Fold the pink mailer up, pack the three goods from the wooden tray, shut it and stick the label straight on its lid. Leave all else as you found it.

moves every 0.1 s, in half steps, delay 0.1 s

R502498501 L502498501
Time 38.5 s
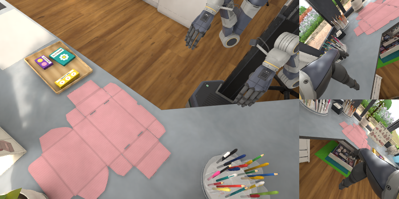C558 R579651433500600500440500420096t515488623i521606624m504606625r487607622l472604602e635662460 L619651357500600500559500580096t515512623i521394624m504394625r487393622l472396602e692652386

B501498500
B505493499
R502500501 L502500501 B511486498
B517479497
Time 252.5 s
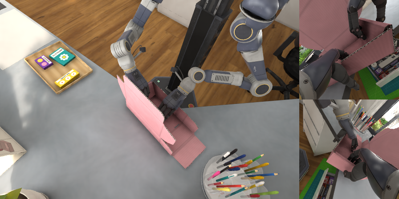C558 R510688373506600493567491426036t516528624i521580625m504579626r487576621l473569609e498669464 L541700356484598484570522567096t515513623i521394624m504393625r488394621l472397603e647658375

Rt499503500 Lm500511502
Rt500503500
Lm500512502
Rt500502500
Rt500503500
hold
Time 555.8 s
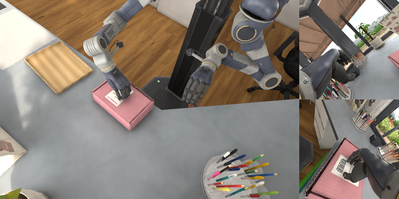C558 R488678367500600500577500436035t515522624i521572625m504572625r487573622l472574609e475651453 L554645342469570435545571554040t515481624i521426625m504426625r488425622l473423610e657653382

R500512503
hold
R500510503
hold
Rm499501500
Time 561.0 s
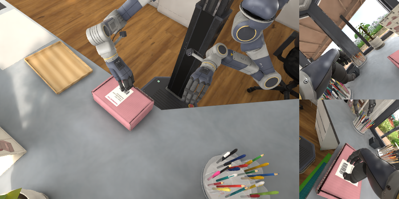C558 R489667374500600500576500435045t514517624i521577625m504577625r487577622l472581610e474651456 L554645342469570435545571554040t515481624i521426625m504426625r488425622l473423610e657653382

R459464520497506497500t501483500i500517500m500517500r500516500
R451472520499508498500r500511500
R446476521499508498500t500496500
R446476523497508497500e483484520
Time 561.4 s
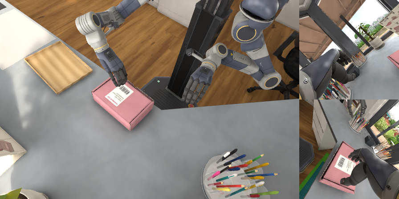C558 R479660378502600499573498432079t515500624i521594625m504594625r487595622l472595607e471648458 L554645342469570435545571554040t515481624i521426625m504426625r488425622l473423610e657653382

R446476523497508497500l500501500
R449474524497508500500
R450474522497508500500
R449474521497510497500
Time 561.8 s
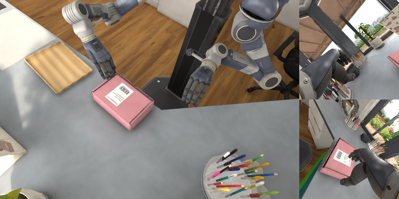C558 R467655383503600496568495427079t515499624i521594625m504594625r487595622l472595607e467645462 L554645342469570435545571554040t515481624i521426625m504426625r488425622l473423610e657652382

R450476522497510497500
R452476524499508498500
R452476524499508498500
R453478523499508498500
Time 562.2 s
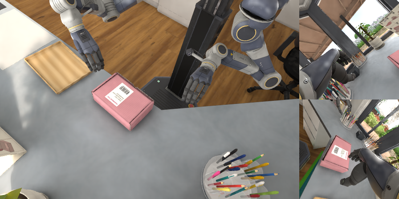C558 R455649388505600494563492423079t515499624i521594625m504594625r487595622l472595607e465641465 L554645342469570435545571554040t515481624i521426625m504426625r488425622l473423610e657652382

R472488514499504498500
R492494507
R501498502
hold
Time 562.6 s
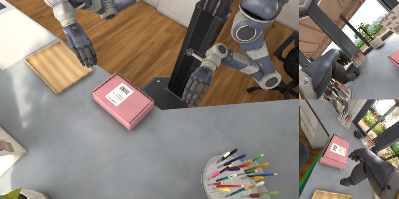C558 R451648389506600493561491421079t515499624i521594625m504594625r487595622l472595607e464640465 L554645342469570435545571554040t515481624i521426625m504426625r488425622l473423610e657652382

hold
hold
hold
hold
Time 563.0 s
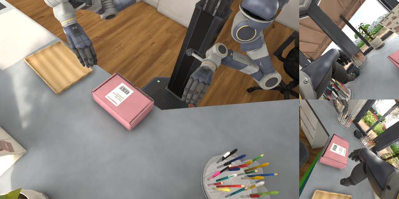C558 R451648389506600493561491422079t515499624i521594625m504594625r487595622l472595607e464640465 L554645342469570435545571554040t515481624i521426625m504426625r488425622l473423610e657652382

hold
hold
hold
hold
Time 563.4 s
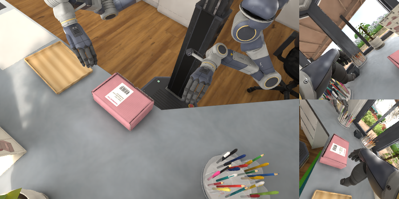C558 R452648389506600493561491422079t515499624i521594625m504594625r487595622l472595607e464640465 L554645342469570435545571554040t515481624i521426625m504426625r488425622l473423610e657652382

hold
hold
hold
hold
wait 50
done
